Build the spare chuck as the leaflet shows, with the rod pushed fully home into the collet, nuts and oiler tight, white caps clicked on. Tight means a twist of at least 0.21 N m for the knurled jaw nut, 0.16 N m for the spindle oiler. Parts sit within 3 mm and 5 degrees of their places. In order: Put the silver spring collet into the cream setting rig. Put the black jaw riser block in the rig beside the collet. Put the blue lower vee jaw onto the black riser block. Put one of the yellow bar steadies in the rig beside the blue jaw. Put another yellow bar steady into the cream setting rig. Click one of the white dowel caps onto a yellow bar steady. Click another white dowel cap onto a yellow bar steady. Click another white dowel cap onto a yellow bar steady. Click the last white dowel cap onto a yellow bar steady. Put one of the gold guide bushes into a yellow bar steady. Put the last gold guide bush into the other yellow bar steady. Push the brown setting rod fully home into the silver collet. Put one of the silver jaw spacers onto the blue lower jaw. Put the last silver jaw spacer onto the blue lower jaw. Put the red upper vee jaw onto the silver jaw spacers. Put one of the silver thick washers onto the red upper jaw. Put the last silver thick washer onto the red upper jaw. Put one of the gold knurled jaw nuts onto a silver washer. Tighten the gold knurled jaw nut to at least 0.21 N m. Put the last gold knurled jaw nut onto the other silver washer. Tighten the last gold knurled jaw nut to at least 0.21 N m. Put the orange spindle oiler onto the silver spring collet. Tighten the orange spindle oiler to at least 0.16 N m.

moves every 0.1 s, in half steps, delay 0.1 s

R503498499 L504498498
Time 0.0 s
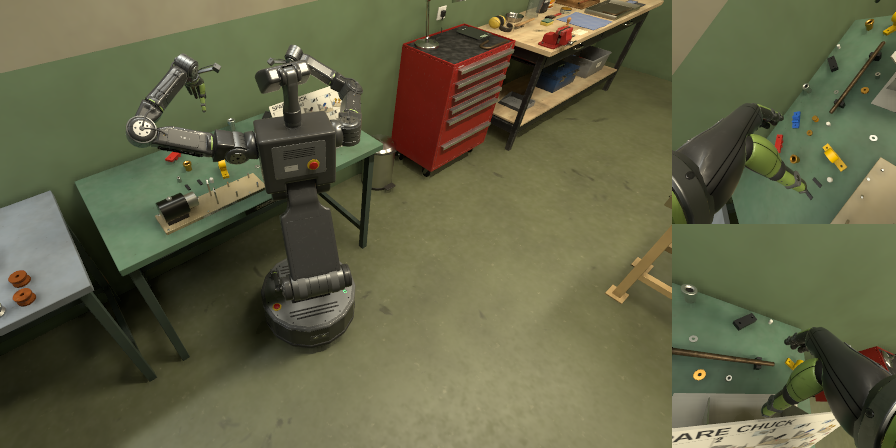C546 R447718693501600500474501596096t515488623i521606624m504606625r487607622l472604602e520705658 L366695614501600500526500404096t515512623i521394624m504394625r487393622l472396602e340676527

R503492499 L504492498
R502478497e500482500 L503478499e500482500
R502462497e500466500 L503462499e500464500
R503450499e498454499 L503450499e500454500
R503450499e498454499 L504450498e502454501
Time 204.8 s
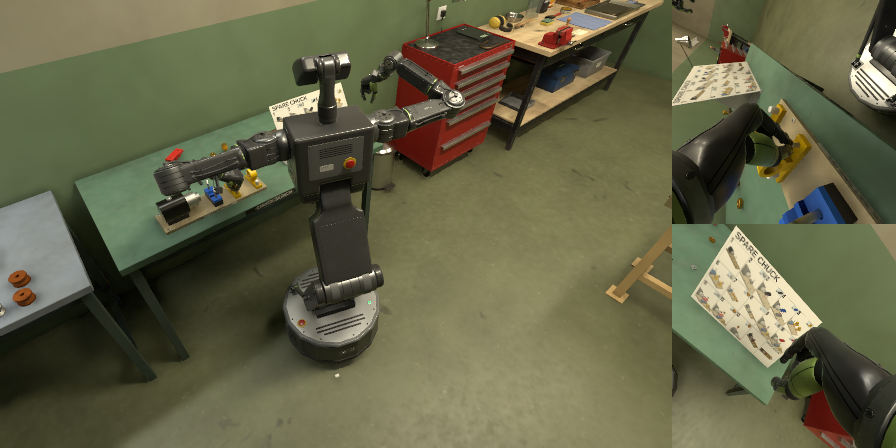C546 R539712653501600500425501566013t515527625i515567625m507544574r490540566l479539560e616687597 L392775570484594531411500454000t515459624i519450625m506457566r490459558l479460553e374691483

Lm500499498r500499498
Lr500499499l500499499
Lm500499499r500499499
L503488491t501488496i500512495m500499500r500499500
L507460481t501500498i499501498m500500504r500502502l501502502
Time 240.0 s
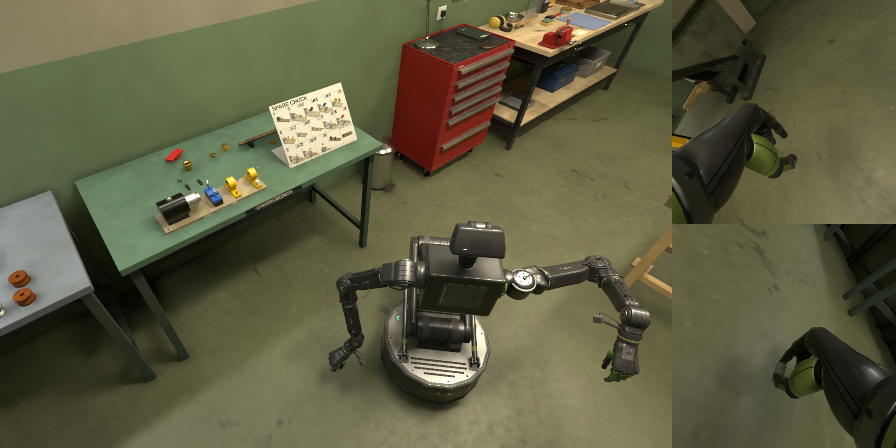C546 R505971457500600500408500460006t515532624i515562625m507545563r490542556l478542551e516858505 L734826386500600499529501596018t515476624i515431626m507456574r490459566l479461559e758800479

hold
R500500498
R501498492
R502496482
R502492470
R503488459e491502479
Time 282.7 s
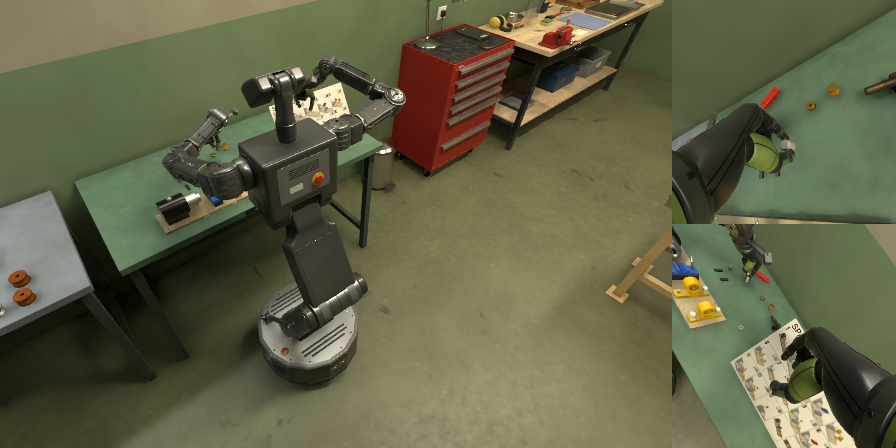C546 R468710633500600501407500537022t515521624i515573625m506543574r490540566l479539559e559689606 L364754618501600500581500441005t515467624i516439625m507455562r490457556l478458551e361711530

B492470541
B490463551
B489457560
B488453567
B488449572
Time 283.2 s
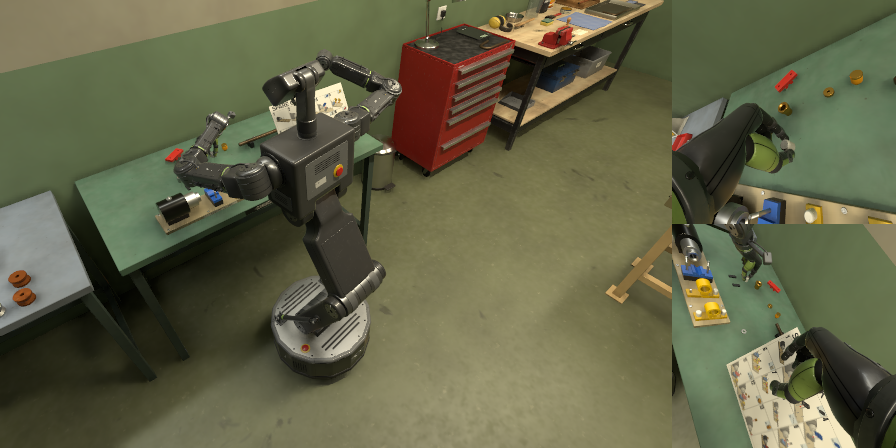C546 R462710641500600501401499517022t515521624i515573625m506543574r490540566l479539559e556689632 L364754605500600500591500459005t515467624i516439625m507455562r490457556l478458551e378711517

B487446575
B487446576
B487447575
B488448572
B489452567
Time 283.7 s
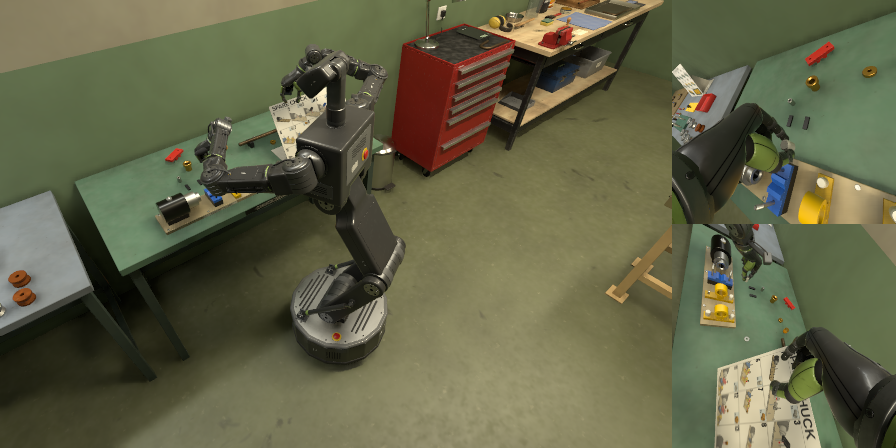C546 R451710648500600500401500488022t515521624i515573625m506543574r490540566l479539559e543689667 L366754586500600500599500486005t515467624i516439625m507455562r490457556l478458551e405711505

Lt503486496 B489457560
B490464551
B492471542
B494478531
B496487519
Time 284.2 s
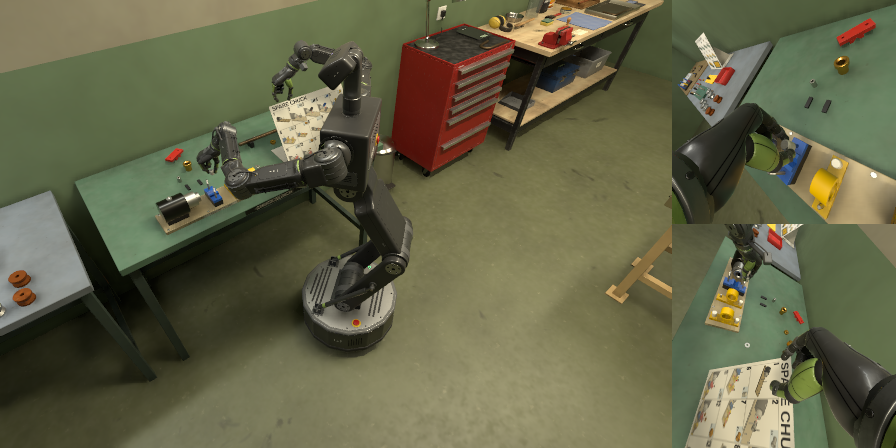C546 R442710651499600500404500470022t515521624i515573625m506543574r490540566l479539559e529689686 L371754574500600500600500505005t516467624i516439625m507455562r490457556l478458551e423711502

hold
hold
hold
hold
hold
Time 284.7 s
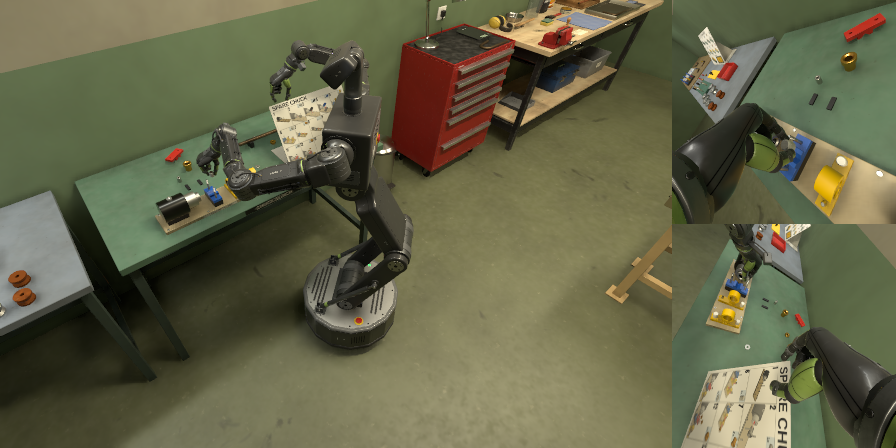C546 R441710650500600500405500469022t515521624i515573625m506543574r490540566l479539559e529689687 L371754573500600500600500506005t516467624i516439625m507455562r490457556l478458551e424711502

hold
hold
hold
hold
hold
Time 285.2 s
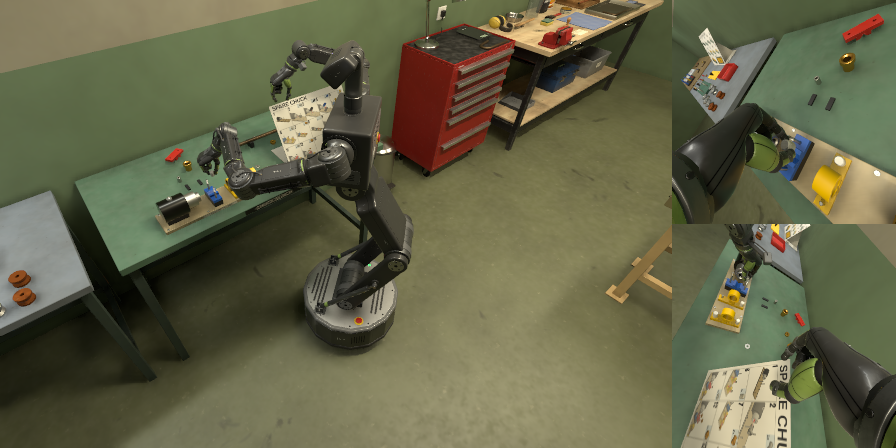C546 R442710651500600500405500469022t515521624i515573625m506543574r490540566l479539559e529689687 L371754573500600500600500506005t516467624i516439625m507455562r490457556l478458551e424711502

L523508493500492500500
L546518488500482500500
L562528483500476500500
L569538479500472500500
L569546479500472500500
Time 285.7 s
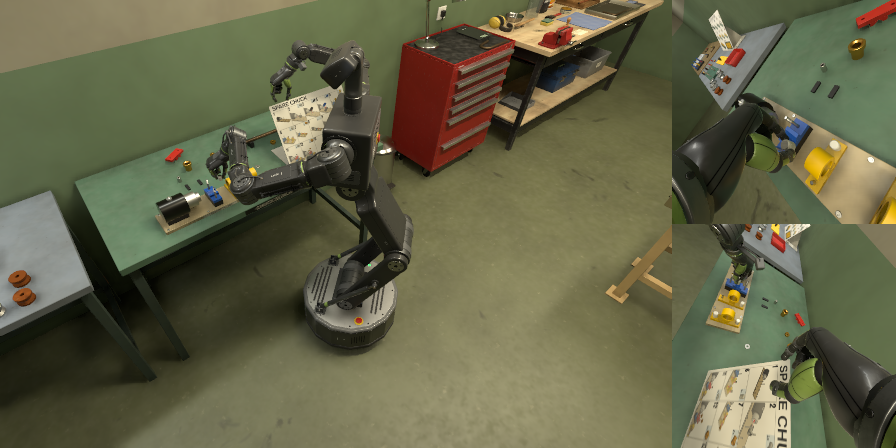C546 R442710651499600500405500469022t515521624i515573625m506543574r490540566l479539559e529689687 L383760570500600501597500522005t516467624i516439625m507455562r490457556l478458551e426718500

L566548482498474500500
L554542484498480500500e511528504
L539532490500486498500
L521516491500492498500
hold
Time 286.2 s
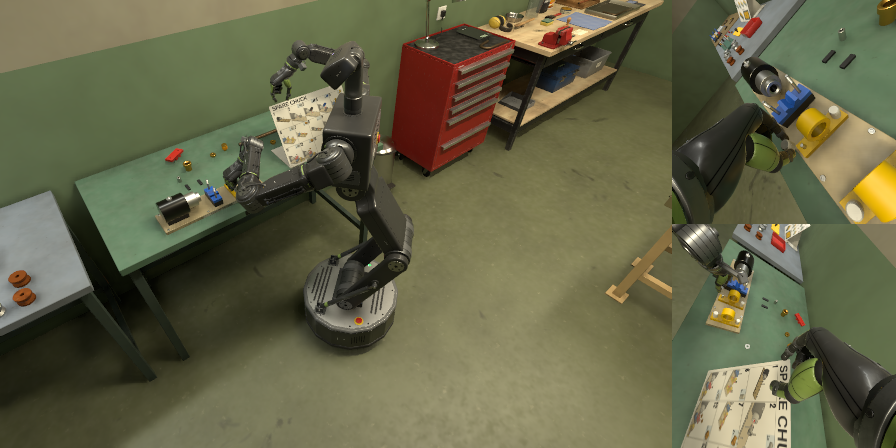C546 R442710651499600500405500469022t515521624i515573625m506543574r490540566l479539559e529689687 L396770567500600500592500538005t516467624i516439625m507455562r490457556l478458551e429725500

hold
hold
L502498500
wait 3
L500498500
L498500502
L497502507
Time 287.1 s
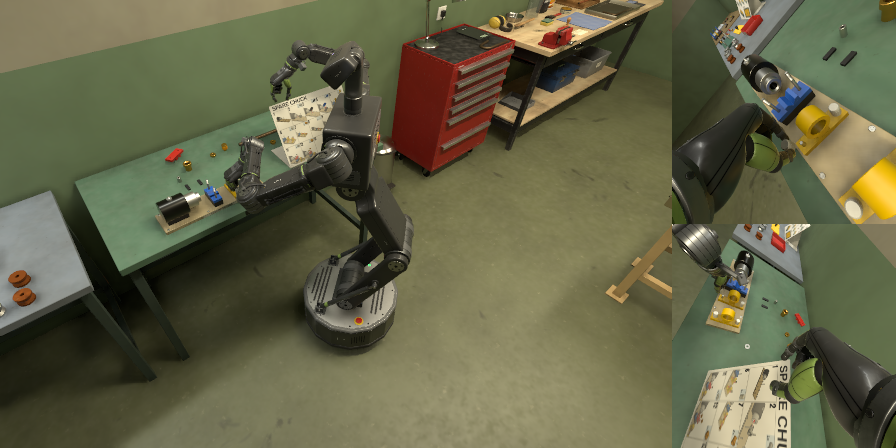C546 R442710651499600500405500469022t515521624i515573625m506543574r490540566l479539559e529689687 L395770568500600500592500538005t516467624i516439625m507455562r490457556l478458551e429725500

L497502507
L497502507
L497502507
L497502507t501486495
L497502507
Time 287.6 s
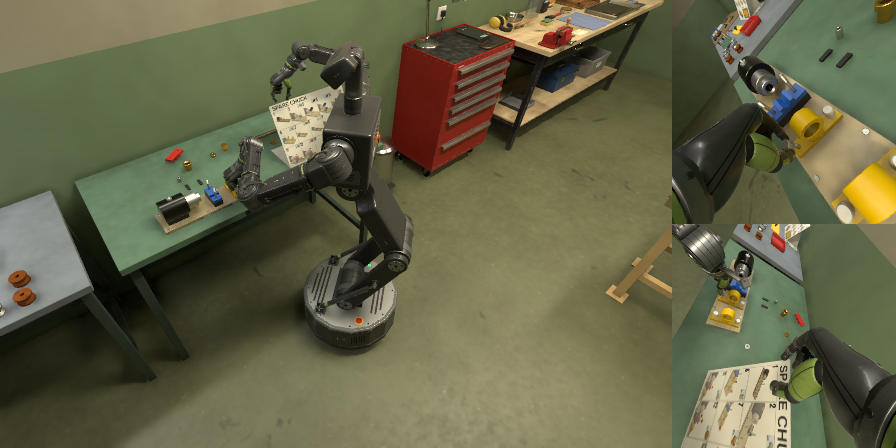C546 R442710651499600500405500469022t515521624i515573625m506543574r490540566l479539559e529689687 L394772570500600500592500538005t516467624i516439625m507455562r490457556l478458551e430725503

L497502505
L498504502
L500508500
L502510498
L502508498
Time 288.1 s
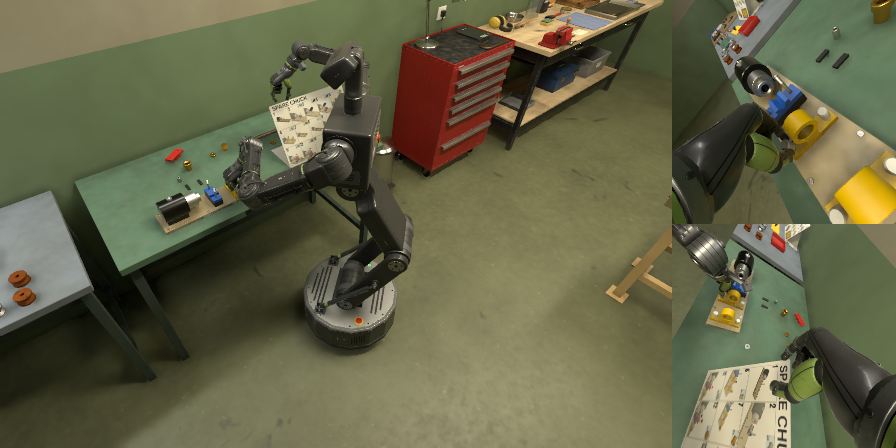C546 R442710651499600500405500469022t515521624i515573625m506543574r490540566l479539559e529689687 L393774571500600500592500538005t515467624i516439625m507455562r490457556l478458551e430726504

L502498498
hold
hold
hold
hold
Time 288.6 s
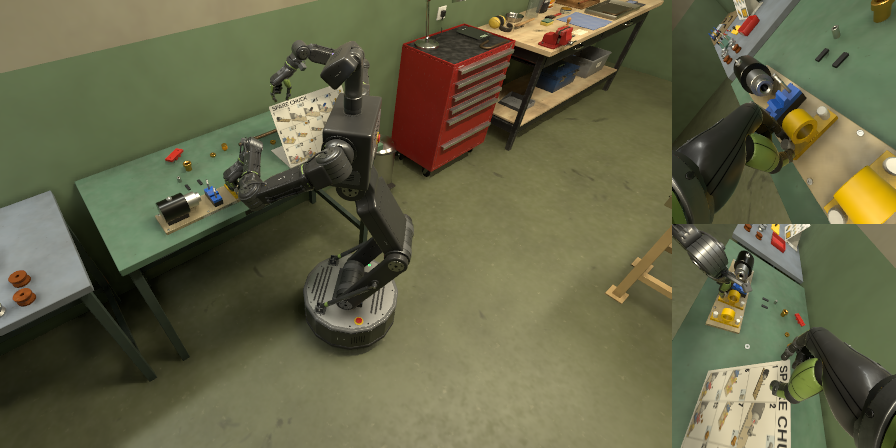C546 R441710651499600500405500469022t515521624i515573625m506543574r490540566l479539559e529689687 L393774571500600500592500538005t515467624i515439625m507455562r490457556l478458551e430726505

hold
hold
L501498496
L503498495
L503500495
L503504495
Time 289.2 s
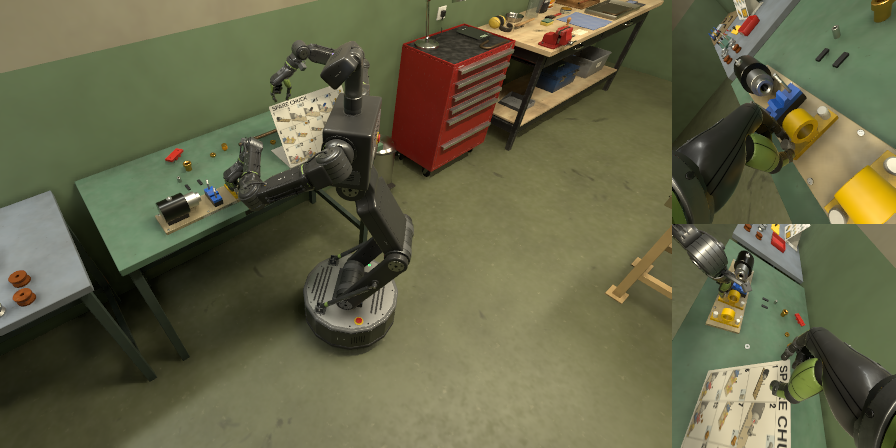C546 R442710651499600500405500469022t515521624i515573625m506543574r490540566l479539559e529689687 L394774571500600500592500538005t515467624i515439625m507455562r490457556l478458551e430726504

L502506498
L502506498
L502506498
hold
hold
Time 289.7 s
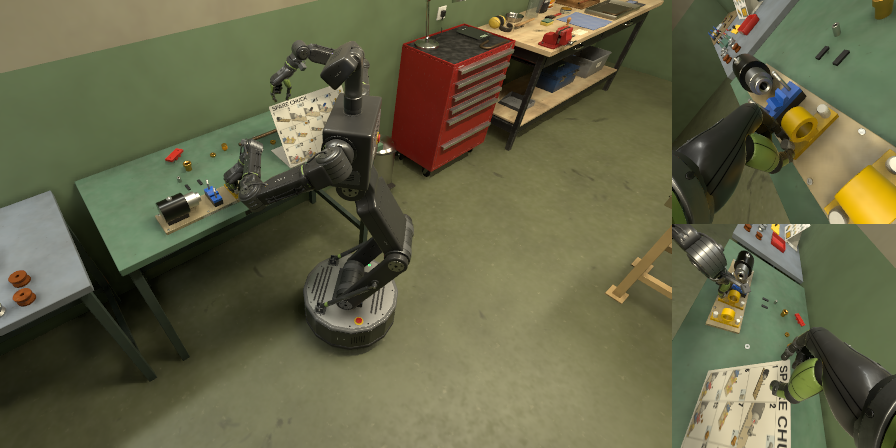C546 R441710651499600500405500469022t515521624i515573625m506543574r490540566l479539559e529689687 L394776571500600500592500538004t515466624i515439625m507455562r490457556l478458551e431727504

Lt502487496i502513496
Lt501494498i501506498
Lt500501500i500499500
Lt500502500i500498500
Lt500504500i500496500
Lt500504500
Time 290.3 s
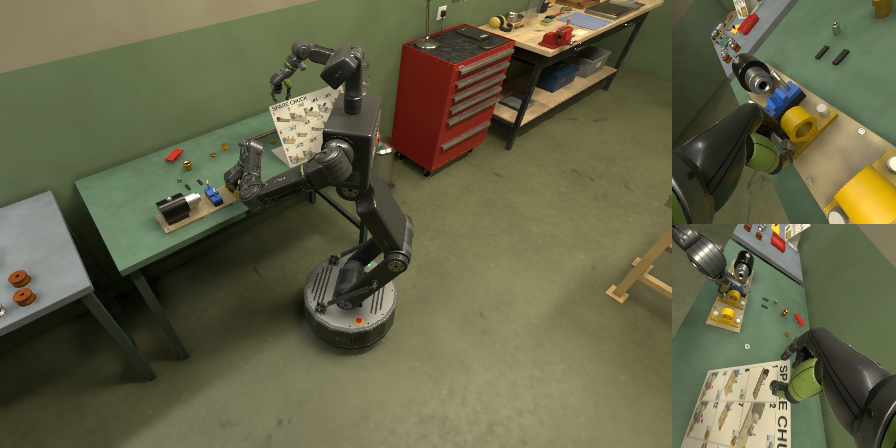C546 R442710651499600500405500469022t515521624i515573625m506543574r490540566l479539559e529689687 L394776571500600500592500538009t515469624i515436625m507455562r490457556l478458551e431727504

Lm500501502r500501501l500501501
L502496498t500503500i500499500m500501506r500503503l501503503
Lr500502506l500501504
Li499499500m500501504l501502504
Lm500502504r500500503l501501505
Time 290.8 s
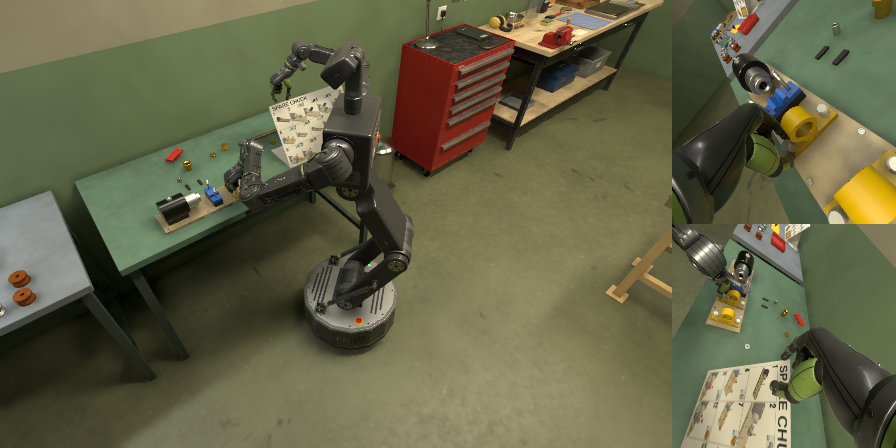C546 R442710651499600500405500469022t515521624i515573625m506543574r490540566l479539559e529689687 L394775571500600500592500538013t515473624i515433625m507457568r490460561l478460555e431727504

L502490498i500499500m500502504r500500502
L502482498m499500502r500500502l500500503
L502478498m499499502r500500502
L502480498i500501500m500498503r500500503
L502484498t500496500i500504500r500500502
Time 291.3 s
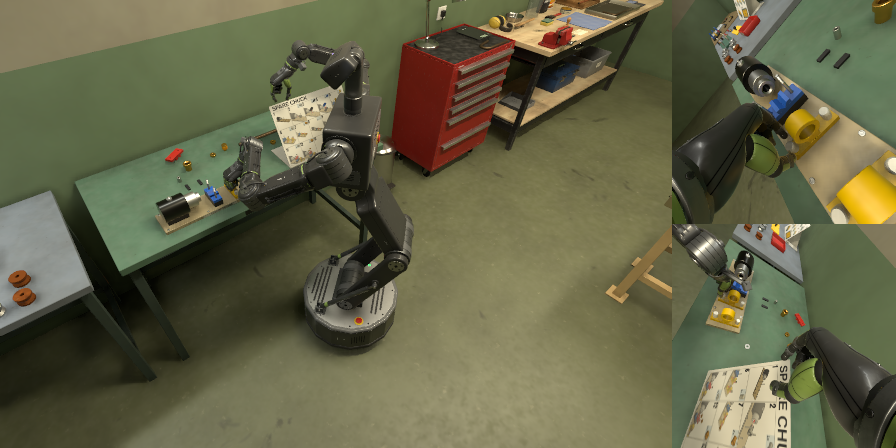C546 R442710651499600500405500469022t515521624i515573625m506543574r490540566l479539559e529689687 L394772571500600500592500538014t515473624i515432625m506457572r490460565l479461559e430726504

L502490498m500499502
Li500505500
L502500498t500497500i500505500
Li500505500
Lt500497500i500505500
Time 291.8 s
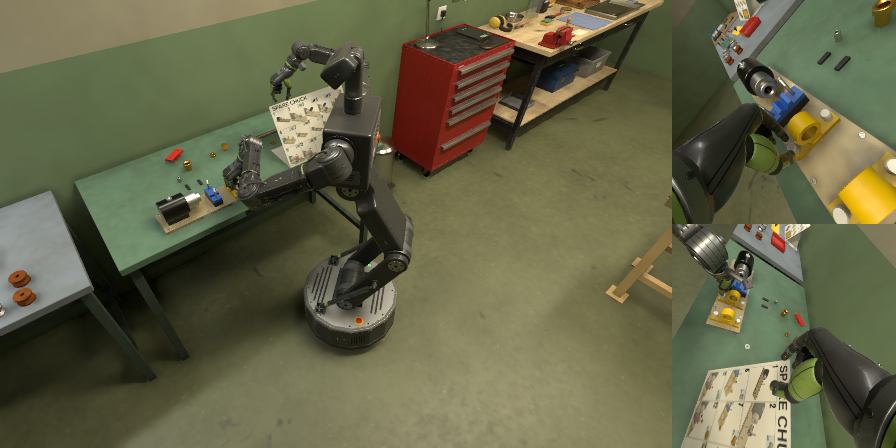C546 R442710651499600500405500469022t515521624i515573625m506543574r490540566l479539559e529689687 L394771571500600500592500538005t515468624i515439625m506456574r490460566l479461559e430725504

Lt500497500i501505500
hold
Lt500497501
L502500498t500497501
L502502498t500499500i500502500
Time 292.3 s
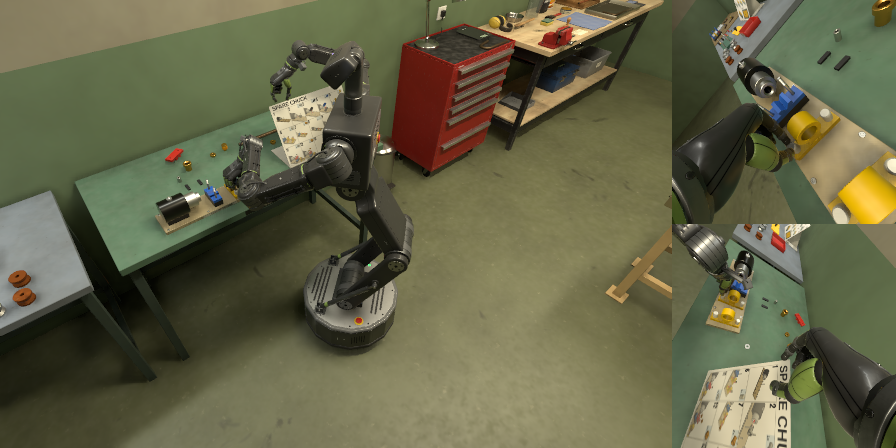C546 R442710651499600500405500469022t515521624i515573625m506543574r490540566l479539559e529689687 L394771571500600500592500538000t515464625i516444626m506456574r490460566l479461559e430725504

L502506498t500498500i499500500
L500506498
L500506498t500499500i500499500
L502508498
L502510498
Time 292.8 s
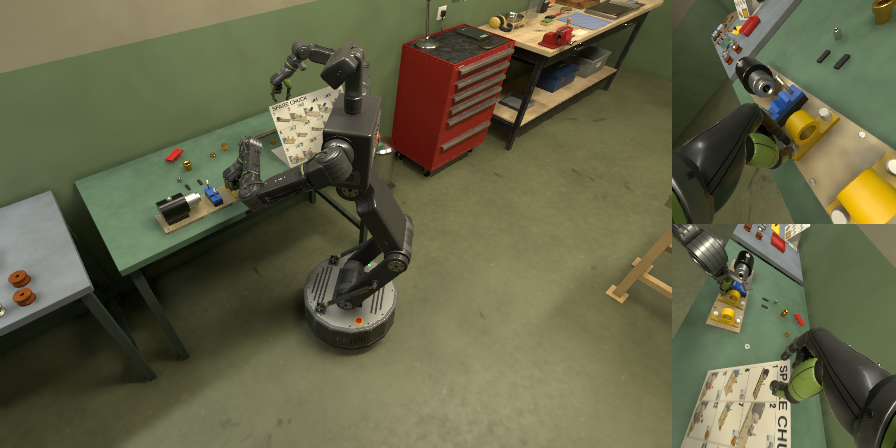C546 R442710651499600500405500469022t515521624i515573625m506543574r490540566l479539559e529689687 L393773571500600500592500538000t515463625i516445625m506456574r490460566l479461559e430726504

L501512496i500499500
L501514496
Li500498501
L503514497t500499499
Lt500498499
Li499497501
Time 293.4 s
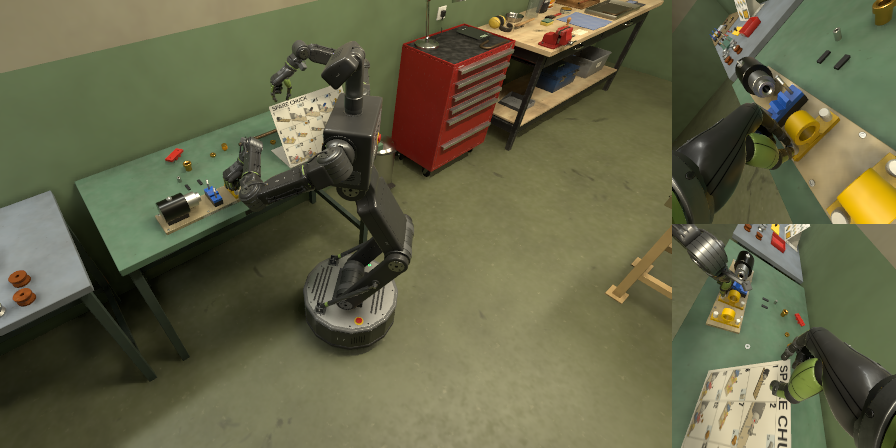C546 R442710651499600500405500469022t515521624i515573625m506543574r490540566l479539559e528689687 L393773571499600500592501538000t515463624i516446625m506456574r490460566l479461559e430726504

Li499496501
L505518497
L505522497
L505524497499500496500t500497500i499495501
L505528495
L505530495
L505532495
Li499495502
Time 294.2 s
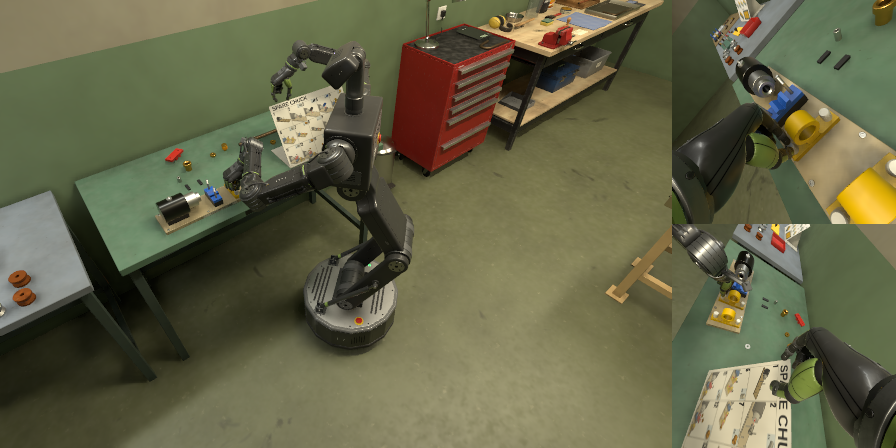C546 R442710651499600500405499469022t515521624i515573625m506543574r490540566l479539559e528689687 L393773571498600500592501538000t515463625i516445625m506456574r490460566l479461559e430727504

L505532495499500494500t501497499
hold
Li499494502
L505524497t501507499i498484501
L505500497t501511499i498480501
L503476495t501512500i498478501e492484502
